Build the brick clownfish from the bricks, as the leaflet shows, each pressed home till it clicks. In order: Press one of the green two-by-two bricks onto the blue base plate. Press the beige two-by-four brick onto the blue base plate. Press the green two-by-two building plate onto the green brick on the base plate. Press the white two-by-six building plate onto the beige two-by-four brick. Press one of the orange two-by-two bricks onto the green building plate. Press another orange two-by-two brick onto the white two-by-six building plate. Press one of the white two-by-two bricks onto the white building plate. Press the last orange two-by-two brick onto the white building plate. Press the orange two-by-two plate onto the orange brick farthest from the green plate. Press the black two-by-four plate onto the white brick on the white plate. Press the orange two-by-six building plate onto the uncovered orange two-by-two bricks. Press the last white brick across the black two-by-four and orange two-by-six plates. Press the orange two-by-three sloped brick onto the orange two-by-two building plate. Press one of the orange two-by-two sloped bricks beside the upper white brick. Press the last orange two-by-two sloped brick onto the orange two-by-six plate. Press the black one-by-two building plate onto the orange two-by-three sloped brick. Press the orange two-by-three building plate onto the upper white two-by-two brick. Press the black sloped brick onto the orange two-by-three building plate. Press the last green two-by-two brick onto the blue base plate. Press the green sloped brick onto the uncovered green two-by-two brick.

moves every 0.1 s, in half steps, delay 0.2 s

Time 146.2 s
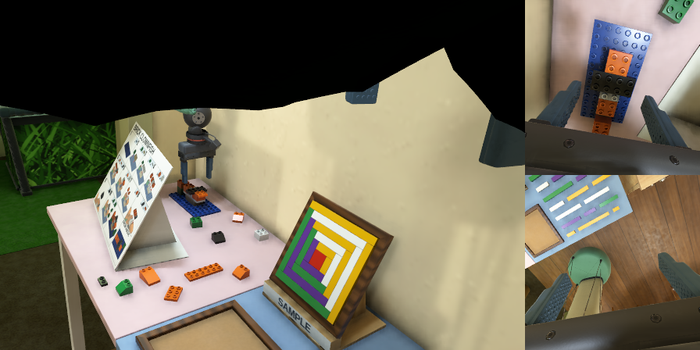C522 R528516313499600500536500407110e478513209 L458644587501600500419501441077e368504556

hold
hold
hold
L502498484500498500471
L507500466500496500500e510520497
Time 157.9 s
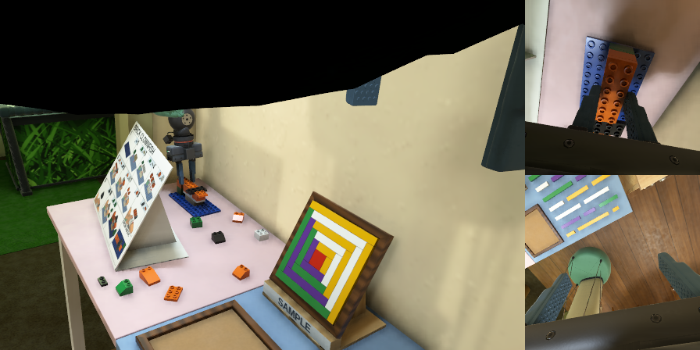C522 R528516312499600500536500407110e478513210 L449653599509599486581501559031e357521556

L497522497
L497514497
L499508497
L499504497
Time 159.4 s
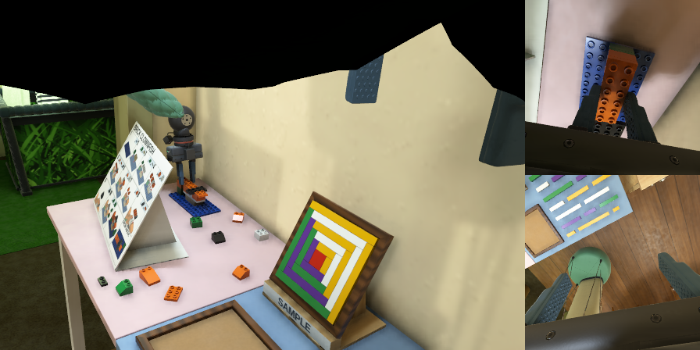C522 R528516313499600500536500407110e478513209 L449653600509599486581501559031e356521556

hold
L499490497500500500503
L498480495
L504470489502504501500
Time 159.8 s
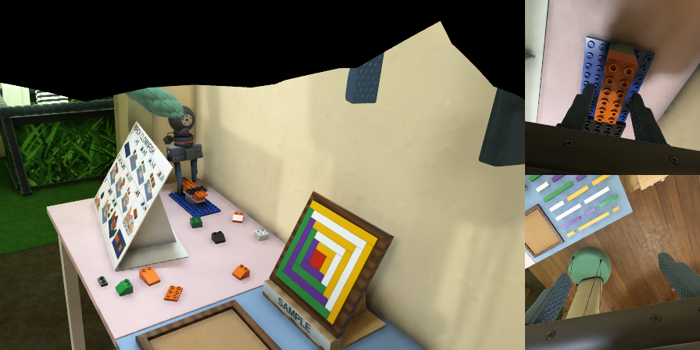C522 R528516313499600500536500407110e478513209 L449653600509599486581501559045e356521556

L520460476503512499500
L543460457506520496500
L561468440509532493500
L572480428514544493500e545496496
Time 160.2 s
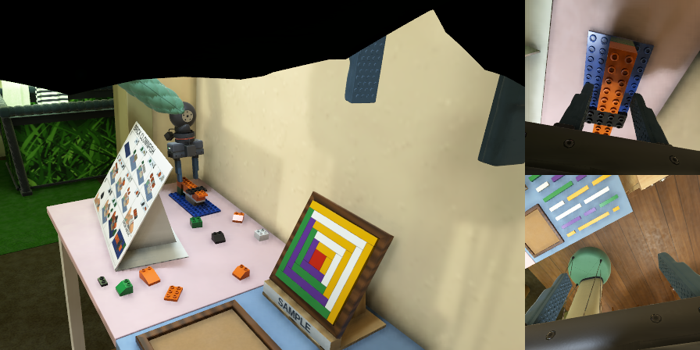C522 R528515313499600500536500407110e478513209 L451648597509599487583500556048e354518556

L578492424516554491500e561500494
L579500426519560490500
L576504429519564490500
L570504433520564493500
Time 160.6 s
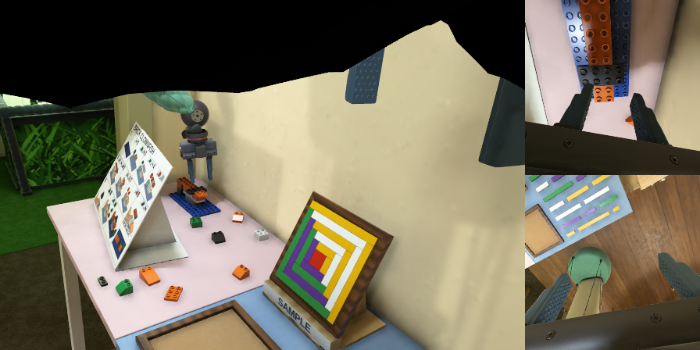C522 R528516313499600500536500407110e478513209 L465644584511599492595492530048e359516556

L567504436519564495500e566512486
L570504433521564496500e576508483
L570506433523564496500e575508480
L571508430523564496500e578512477
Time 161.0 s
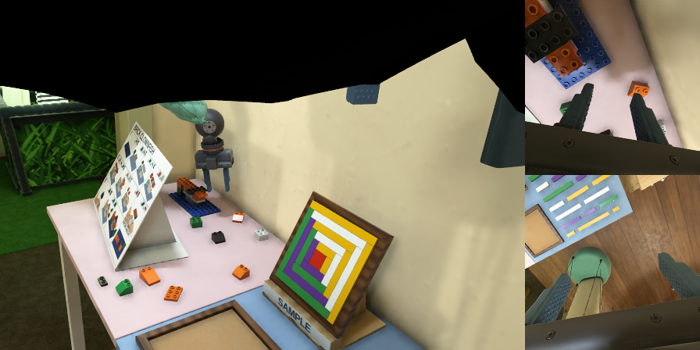C522 R528516313499600500536500407110e478513209 L480646571514599500598486483048e369517555

L573510430522562498500e584514473
L575514427522558500500e593516468
L576516425521552502500e595520463
L567518430517542500500e588522462
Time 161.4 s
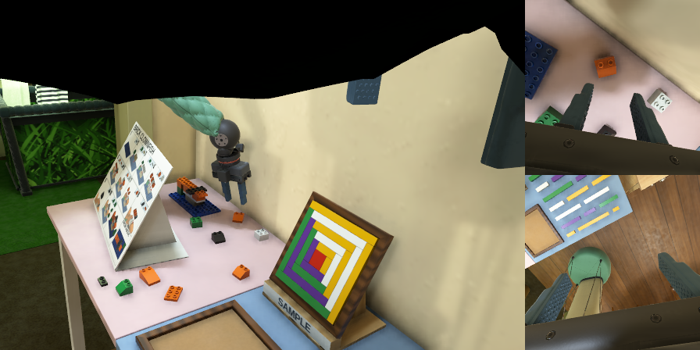C522 R529516313499600500536500407110e478512209 L495648557519598508580490441048e382518551

L559522440513532501500e580524461
L541524458508520501500e568528465
L526520474504512500500
L509516489
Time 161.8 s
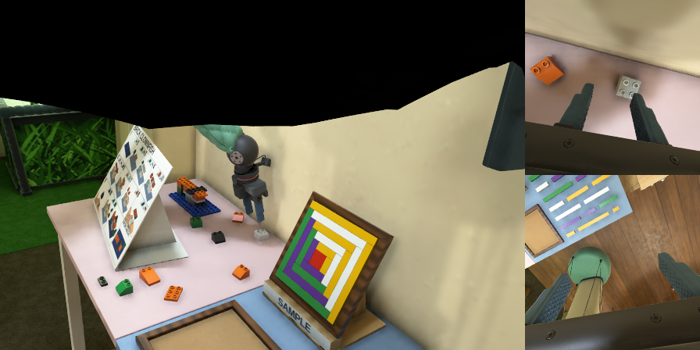C522 R529516312499600500537500407110e478513209 L509653543521597514557499418048e398520545

hold
hold
hold
L498498499
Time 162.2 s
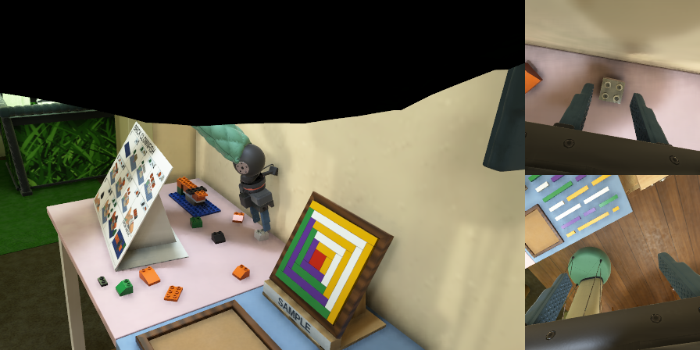C522 R529516312499600500536500407110e478513209 L513657539522596515553501415048e403523542

hold
hold
L495498502
L495500502
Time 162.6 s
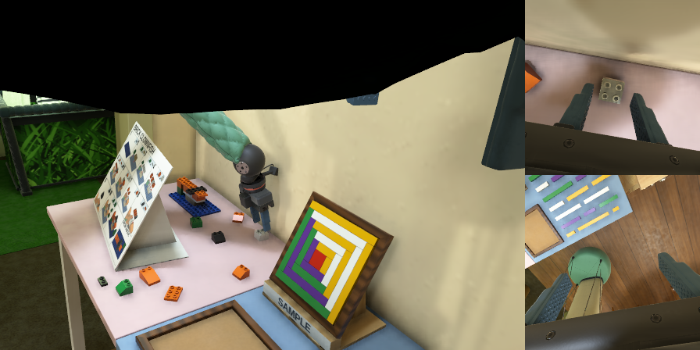C522 R529516312499600500536500407110e478513209 L513657539522596515553501415048e403523542

hold
hold
hold
L498506499
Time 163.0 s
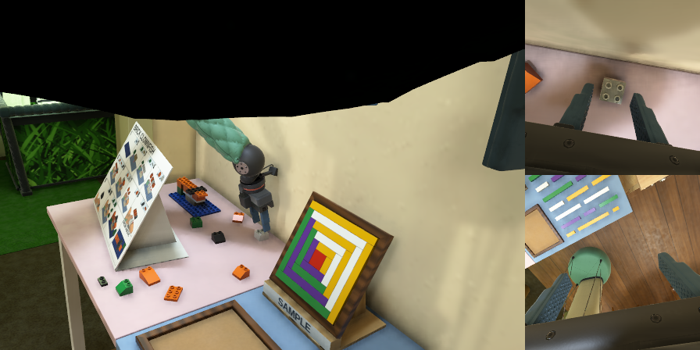C522 R529516312499600500536500407110e478513209 L513657540522596515553501415048e403523542

L500518500500502500500
L500528500
L500530500
L497522501
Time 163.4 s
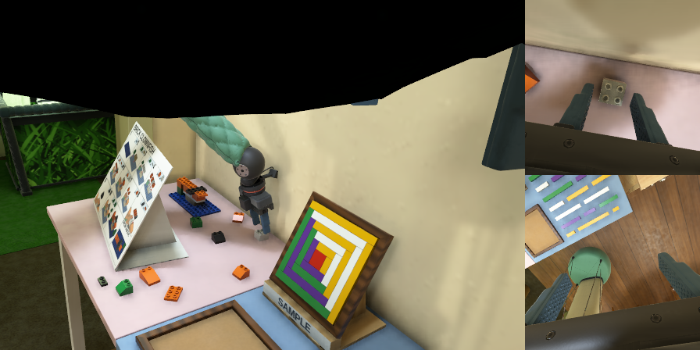C522 R529516312499600500536500407110e478513209 L513660540522596515552501415048e403524542

L497512501
L497504501
hold
hold
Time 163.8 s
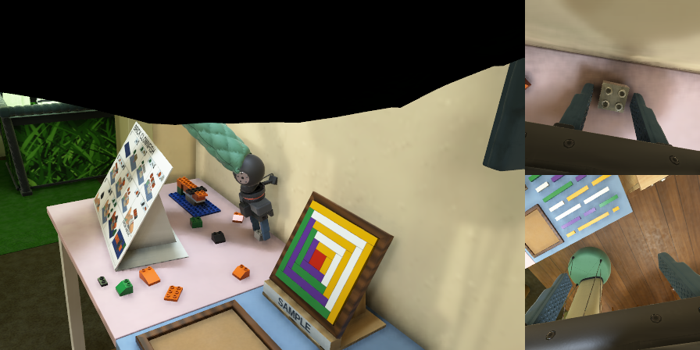C522 R529516312499600500536500407110e478513209 L513664540522596515552501415048e405528540

L496498500500500500460
L496498500500500500460
L497498501500500500460
L498496499500500500490
L498496499500500500490
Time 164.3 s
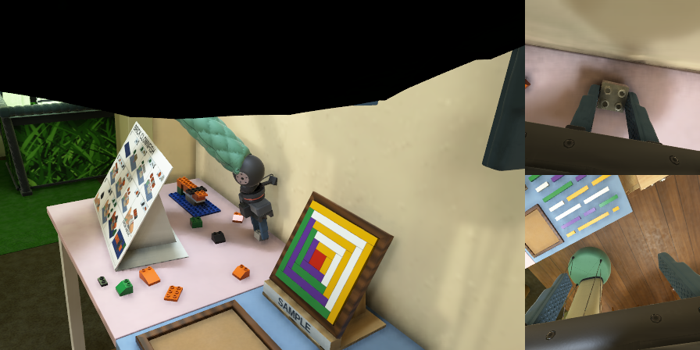C522 R529516312499600500536500407110e478513209 L513664540522596515552501415031e405528540

L497498501500500500490
L497498501
hold
hold
hold
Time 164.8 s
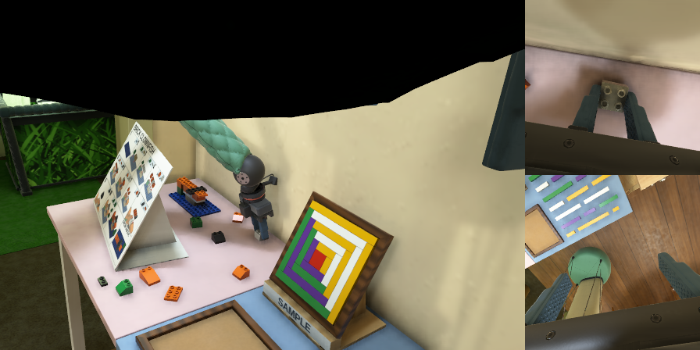C522 R529516312499600500536500407110e478513209 L513664540522597515552501415030e405528540

hold
L497484501e511498494
L491470505e502488501
L471456523e481478514
L445454545e457476526
L427454563e437474533
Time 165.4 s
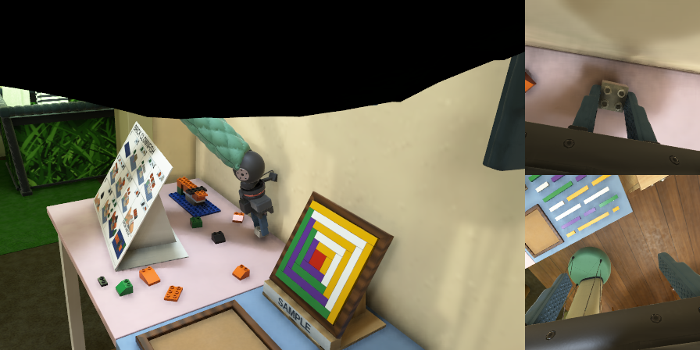C522 R529516312499600500536500407110e478512209 L513661540522596515552501415030e404526541

L418464568e436480530
L422470570500506500500e440484526
L428476566499514502500
L432476563500530506500
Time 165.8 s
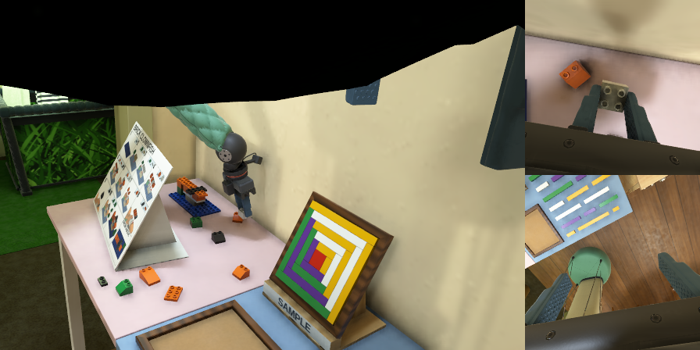C522 R528516312499600500536500407110e478512209 L498653553522596515552501414030e390519549

L436476558499546508500
L440476553499560508500
L445480545498566506500e465500507
L449482540499568504500e470504505
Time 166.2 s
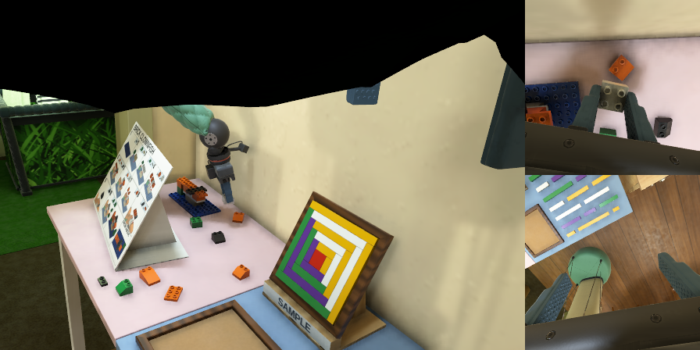C522 R529516313499600500536500407110e478513209 L484648566521597509529502404030e375515553

L450484538499570504500e471512503
L448486537497570501500e475514503
L451486536496568499500
L449486540497570497500
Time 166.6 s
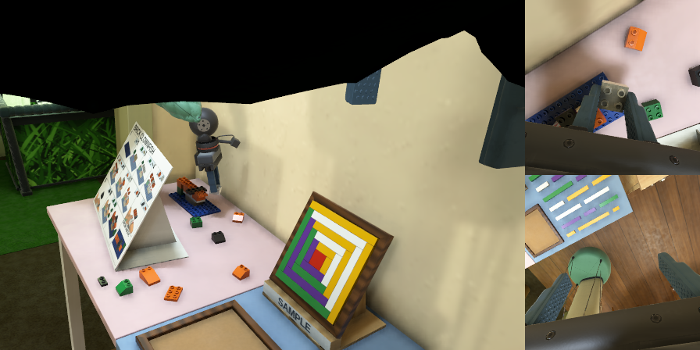C522 R528516313499600500536500407110e478513209 L474645575520598497481501402030e365515556

L447488541497568497500
L447490541496560494500
L449494540496550494500
L457504537498536495500e503516497
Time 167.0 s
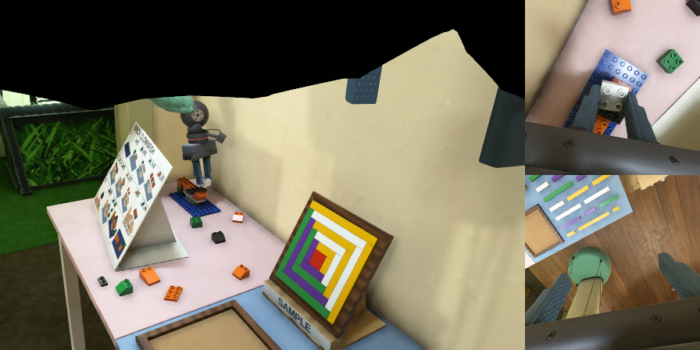C522 R528516313499600500536500407110e478513209 L464643583518597485437500422030e357517556

L465512527500526496500
L480518513501514498500
L490516503
L500510496
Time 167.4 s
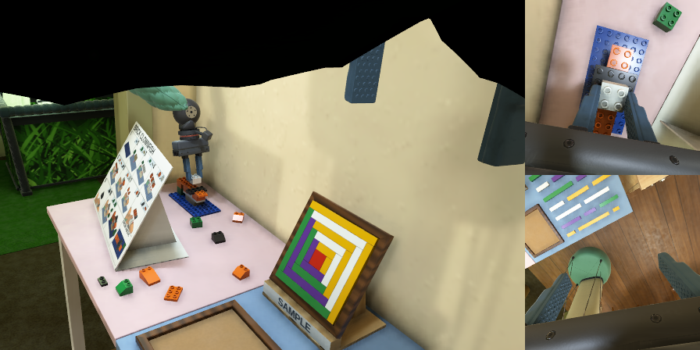C522 R528516313499600500536500407110e478513209 L455645591517596479420501439030e353519556

L499500497
L499496497500502500500
hold
hold
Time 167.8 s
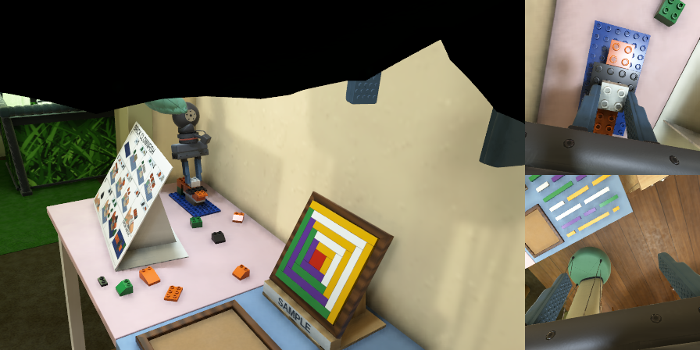C522 R529516313499600500536500407110e478513209 L455648591516596480420501440030e354521556

hold
hold
L500494496
hold
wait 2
